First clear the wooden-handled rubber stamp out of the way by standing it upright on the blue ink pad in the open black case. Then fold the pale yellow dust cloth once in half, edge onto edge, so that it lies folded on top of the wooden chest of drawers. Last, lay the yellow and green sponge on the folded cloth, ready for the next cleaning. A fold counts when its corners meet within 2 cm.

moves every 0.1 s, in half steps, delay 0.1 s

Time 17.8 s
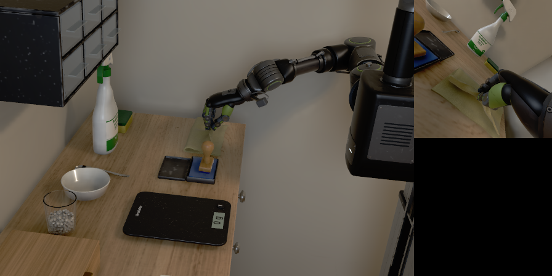C526 R514664609482598503403482514000t517548610i525564613m506562614r489558612l472560599e618614640

R521518495e518490497
R512510498
hold
R500500498
hold
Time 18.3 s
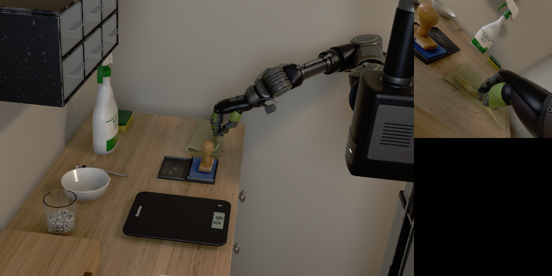C526 R518668609483598503402483514000t517548610i525564613m506562614r489558612l472560599e620612640

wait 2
Rm500495498
Rt500503499i500497500m500497499r500501500l500501500
Rt500494501i500501500m500501499r500506500l500505500
Rt499486503i500504501m500506500r500508500l500509500
Rt499485503i500505501m500507500
Rr500506500l500508500
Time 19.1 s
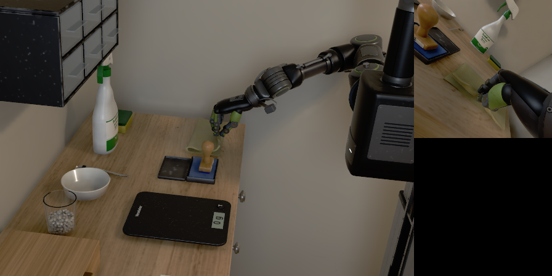C526 R518668609483598503402483514004t517543611i525563613m506563614r489563612l473562599e620612640

hold
hold
Rl499503500
hold
hold
R506480497t500497500i500503500m500503500r500503500l500505500
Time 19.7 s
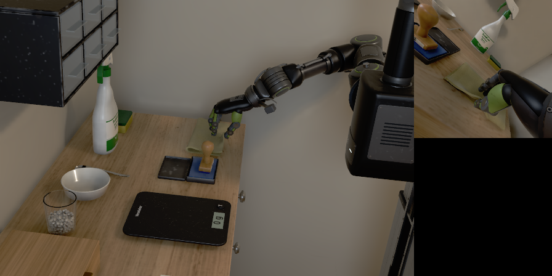C526 R518668609483598503402483514020t516532614i525568614m506569614r489569612l472569599e620612640

R512456496t500498500m500502500r500502500l500503500
R506432497t500493500i500508501m500507500r500507500l500507499
R494424499t500499500i500503500m500501500r500501500l500501500
R466430503t500494500i500508501m500505500r500505500l500505499
R442446507500500500500t500499500i500503500m500501500r500500499l500502500
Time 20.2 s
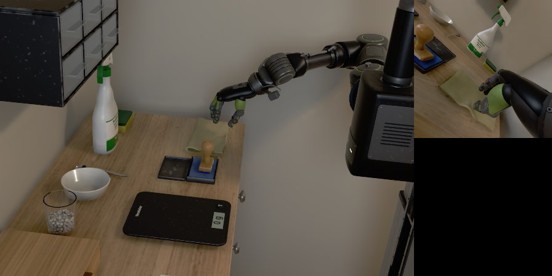C526 R519656608483598503403482514028t516527614i525571614m507573614r489574612l472573599e622612639

R420468509t500494500i500509500m500506500r500506500l500507499
R411488512500500502500t500499500i500503500m500501500r500501500l500502500
R407496513t500494500i500508500m500505500r500506500l500506499
R409500512t500499500i501503500m500499500r500500499l500501500
R409500512501498504500t500494500i501508500m500505500r500505500l500505499
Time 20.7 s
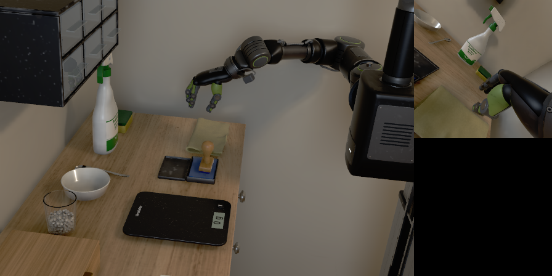C526 R500649611483598502402482513036t516523614i524574614m507577614r489578612l472578598e604615641

R409500512t500499500i500503500m500501500r500501500l500501500e425520484
R409498512t500494500i500508500m500506500r500506500l500505499e424522478
R409498512501500504500t500499500i500502500m500501500r500501500l500501500
R409500512t500494500i500506500m500506500r500506500l500505498
R409504512503500504500t500499500i500502500m500501500r500501500l500501500
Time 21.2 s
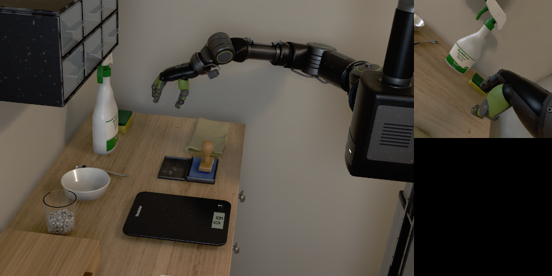C526 R474648615481598502403481512048t516518614i525581614m507582614r489583611l472582597e580620635

R413510512503500504500t500494500i500507499m500506500r500506500l499506498
R419516513t500499500i500502500m500501500r500501500l499502499
R427522512t500494500i500507499m500506500r500505500l499506498
R437524510t500490500i500510498m500510500r500508500l500508497
R462516506t501485500i500514497m500513500r500513499l499512494
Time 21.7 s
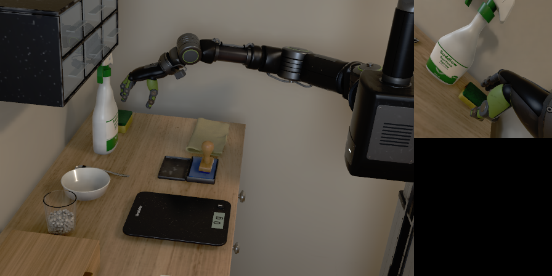C526 R454652619481598502403481512060t516512614i525588613m507589615r489589611l471587596e563620623

R486506502i500511497m500511500r500510499
hold
Rr500502499
hold
R492506501499500496500
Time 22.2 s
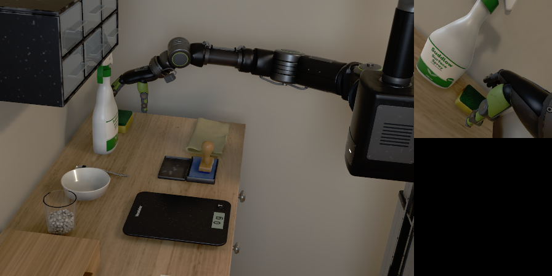C526 R450654619480598502403480512084t516498614i525600610m507601615r489601610l471594593e562621622

R479520507498502490500
R467530509499504484500i500499500r500503499
R472538504500504486500t500503501i500498501r500503499
R486542500t500508501i500497501m500498500r500502499l500502499
R496544501t500502500i500500501m499500500
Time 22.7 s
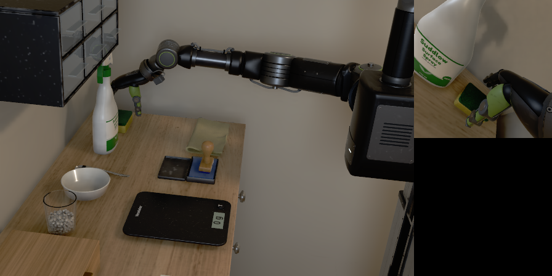C526 R445660621489599501402489514084t517499614i525599610m507602615r489600611l471595592e553620610

R500544502t500504500i500499500m500499500
R502534500500500500500t500507500i500497501m500498500
Rt500497499i500501500m500499500r500503499
R502502498
Rt500495499i501500500r500502499
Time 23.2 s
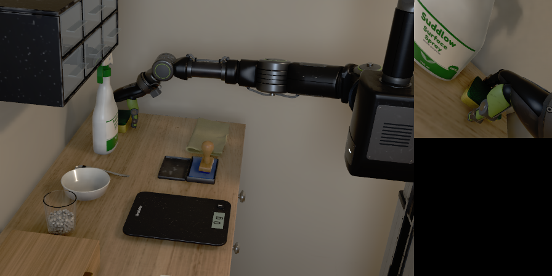C526 R444669622489599501402489514075t517506614i525596611m507599615r489598611l471597591e551622605

Rt500504500i500493502m500495500r500495500l501496502
Rt500511500i500489503m500489500r500490500l501492504
Rt500511500i500488503r500491500l501492504
Rt500509500i500490502m500490500r500493499l500492503
Rt500508500i500495501m500495500r500493499l500497501
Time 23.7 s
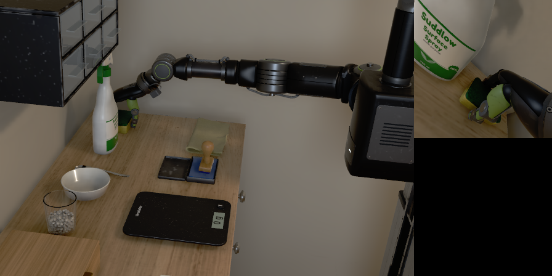C526 R444669621489599501402489514063t517510614i525589613m506591615r489589612l472590595e551622605

Rt500502500i500496501m500496500r500497499l500498501
Rt500502499m500495499r500496500
Rt499503499
Rm500497500l500497501
Rt500506500l500497501
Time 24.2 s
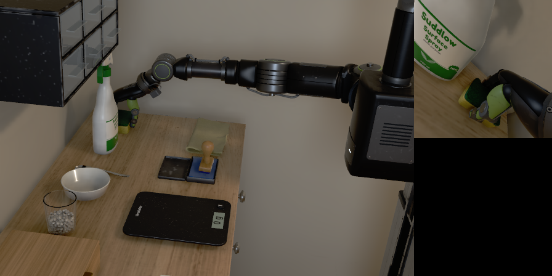C526 R444669621489599501402489514056t517511613i525583613m506584614r489584611l472586596e551622605

Rt500506500
Rt500504500i500501500m500499500r500495500l500496501
Rt500508499i500499500m500498499
Rt501513499i500496500m500496499
Rt501513499i500495501l500499500
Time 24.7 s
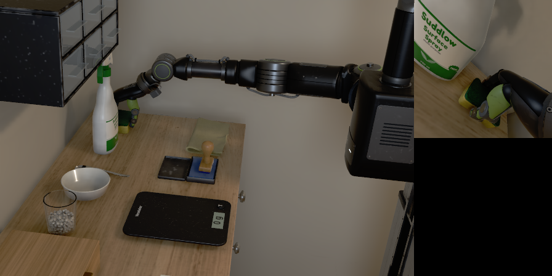C526 R444669621489599501402489514052t517515613i525583613m506583614r489581612l472580598e551622605

Rt500512499i500495500r500497500l500499500
Rt500511499m500496500r500496500l500498501
Rt500511499i500495500m500495500r500495500l500497501
Rt500508499m500495500r500494500l501496501
Rt500506499r500494500l501496501
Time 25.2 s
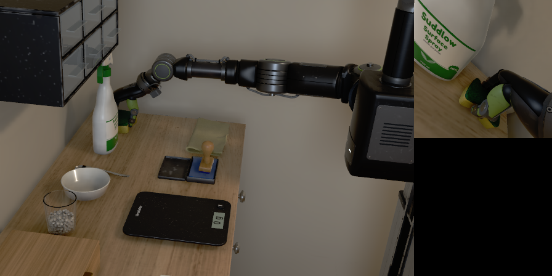C526 R444669621489599501402489514044t517519613i525578614m506580614r489579612l472578598e551622605

Rt500505499m500496500r500494500l500496501
R504490497t500504500i500501500
R506464497l500498500
R512438496t499505500m500498500e513488532
R529434493
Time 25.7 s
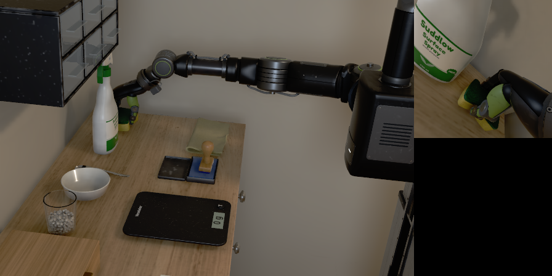C526 R445663621489599501402489514047t517515614i525578614m506578615r489575612l472572599e552621608

R547444491
R571464489t499506499
R589482484500498498500
R600496480i500501500e585510574
R606500479
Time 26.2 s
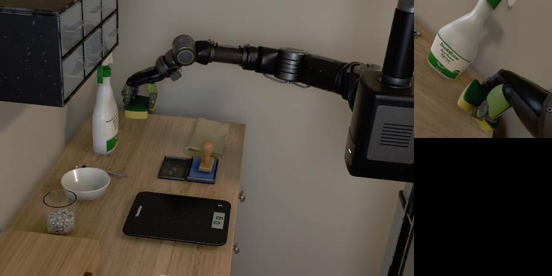C526 R460655619489599502402489514048t516514614i525578614m506578615r489575612l472571599e565620625

R606500479500498498500
R606500479498496498500
R604500480
R604500480
R606500479499498496500
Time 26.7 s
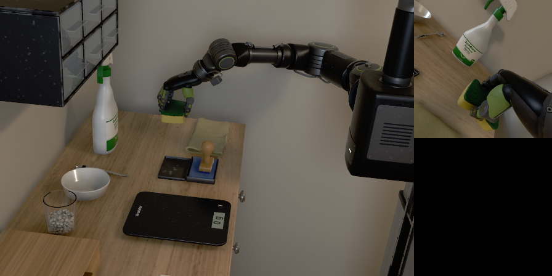C526 R486655614488599502401488512049t517514613i525580614m506578615r489575612l472571599e587619638

R604500480
R590512482500498498500
R569528485
R541530491
R517518495
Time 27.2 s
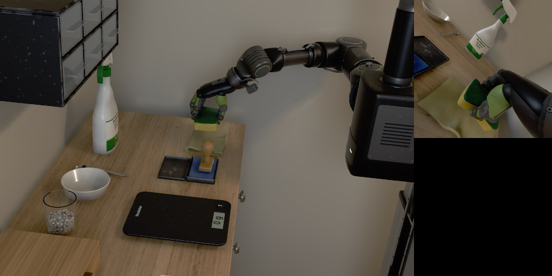C526 R508658610489599502401489511049t517514613i525580614m506578615r489575612l472571599e608615641

R502504498500498498500
hold
R500498498
hold
R502504498
R500520498
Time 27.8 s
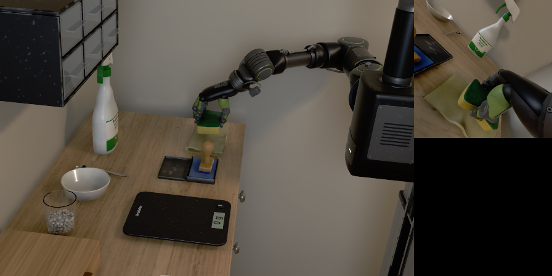C526 R509659610490599502401489510049t517514613i525580614m506578615r489575612l472571599e610615641

R500536498
R500534498
R500524498
R500510498
hold
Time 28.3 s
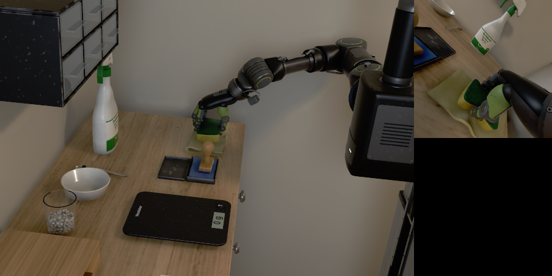C526 R508666610490599502401490510049t517514613i525580614m506578615r489575612l472571599e609616641

hold
Rt500506500m500499500l500503500
Rt500502500i500504500m500504500r500504501l500506499
Rt500495500i500511498m500512500r500514501l499514497
Rt500491500i500514498m500516500r500518499l499517495
Rt499491499i500513497m500514499r500515498l500515495
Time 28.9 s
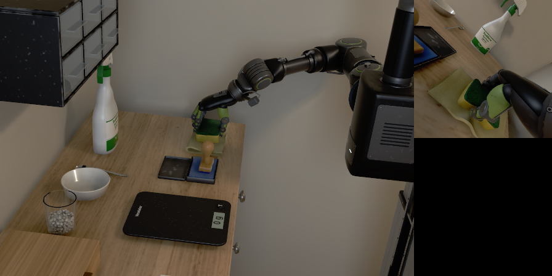C526 R509666610490599501401490510059t517510614i525586613m506586615r489584613l472579598e609616641

Rt500493499i500510497m500508499r500510498l500509497
Rt500497500i500505499r500505499l500506498
Rt500500501i500503499l499506498
R502494498t500500501m500501500r500500501l499505498
R502476498
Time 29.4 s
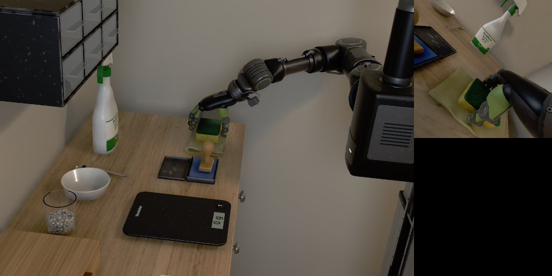C526 R509666610490599501401490510077t516503614i525595611m506597614r489597611l472592594e609616641

R500454498t500499499i500502499m500501500r500501500l500502499
R502442498i500502500m500501500
R504440497t500499500
R508434497
R512424496
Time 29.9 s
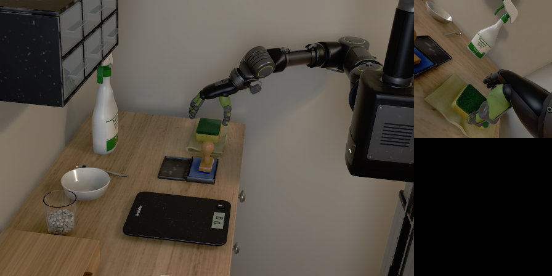C526 R509656610489599501401489510079t516502613i525598610m506598614r489597612l471595592e610615641

R515418496
R515426496
R512454496
hold
R500498498
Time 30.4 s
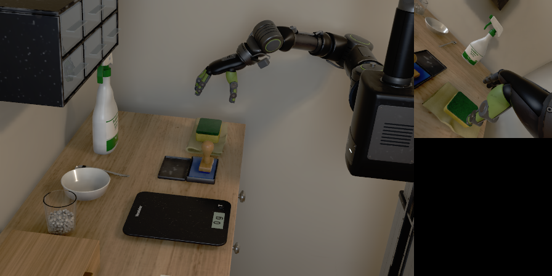C526 R512639609489599502401489510080t516502614i525597611m506598614r489597612l471595592e611614641

hold
hold
hold
hold
hold
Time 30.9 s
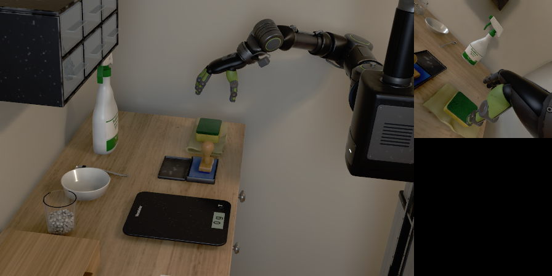C526 R512639609490599502401490510080t516502614i525597611m506598614r489597612l471595592e611614641

hold
hold
hold
hold
hold
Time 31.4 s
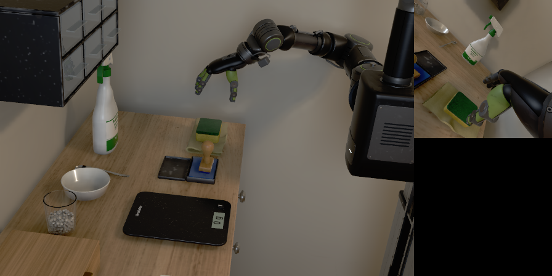C526 R512639609490599502401490510080t516502614i525597611m506598614r489597612l471595592e611614641

done
